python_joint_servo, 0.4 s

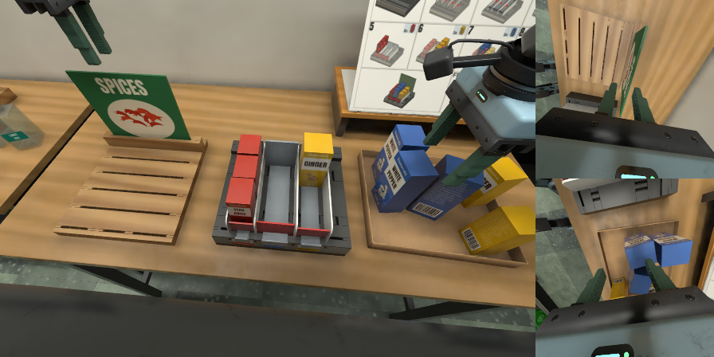R joints 142 53 -99 117 107 -92 -30, 440 -241 1019, 1 0 -100, 100 4 1, 70. L joints 142 45 -97 76 -76 103 -58, 574 333 1089, 0 0 -100, 100 0 0, 28. Torso joints 389. Base. Camera 193 6 1282, 58 5 -81, 8 -100 0
right.servo_j([2.474, 0.932, -1.729, 2.039, 1.862, -1.610, -0.518])
right.gripper.move(0.070)
left.servo_j([2.478, 0.779, -1.700, 1.322, -1.325, 1.798, -1.020])
left.gripper.move(0.028)
torso.move(0.389)
base.move(0.000, 0.000, 0.000)

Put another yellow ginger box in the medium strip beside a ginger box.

right.servo_j([2.499, 1.191, -1.731, 2.096, 1.833, -1.703, -0.733])
left.servo_j([2.473, 0.780, -1.701, 1.324, -1.326, 1.795, -1.020])
torso.move(0.391)
